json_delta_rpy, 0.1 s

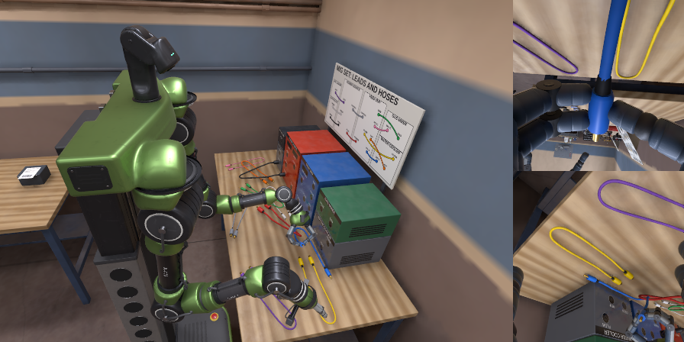R 432 -266 222, 24 30 -93, -78 62 0, 126, tips 0 -75 145, 12 74 147, -12 74 147. L 540 16 147, -10 -68 -72, 99 -12 -3, 11, tips 0 15 127, 12 -13 130, -12 -13 130. Base. Camera 156 -703 1061, 19 80 -56, 98 -20 4

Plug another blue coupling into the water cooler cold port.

{"left": {"position": {"x": 1.2, "y": 5.0, "z": 14.0}, "rotation": {"roll": -2.1, "pitch": 0.7, "yaw": 0.2}, "grip": 0.00}}
